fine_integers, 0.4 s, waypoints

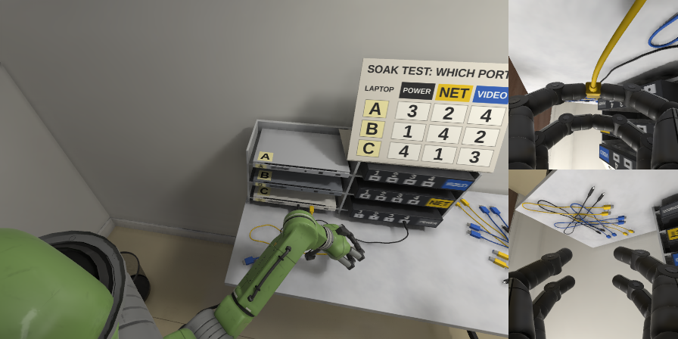R 498 -519 1110, 70 -26 -66, 34 94 0, 45, tips 18 -30 146, 18 31 146, -18 31 146, -18 -31 147. L 547 -90 899, 47 -61 -64, 78 62 -1, 10, tips 19 12 130, 18 -13 130, -18 -6 130, -18 6 130. Base. Head 25 41. Camera 109 34 1519, 68 32 -66, 42 -91 0
49804,-51947,111019,3947,22700,-1826,4478,1838,-3020,14640,1842,3058,14650,-1842,3063,14645,-1842,-3057,14677,54713,-9047,89894,9985,20818,-4838,957,1899,1237,12969,1842,-1320,12995,-1842,-582,12958,-1842,576,12954,0,0,0,4332,7215

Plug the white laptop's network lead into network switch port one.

49809,-51948,111009,3950,22710,-1814,4467,1837,-2979,14673,1842,3042,14649,-1842,3077,14619,-1842,-3017,14721,58437,-10677,92505,4668,22265,-2252,0,1870,96,12229,1842,580,11796,-1842,1219,11660,-1842,-1223,11657,22,3,0,4332,7215
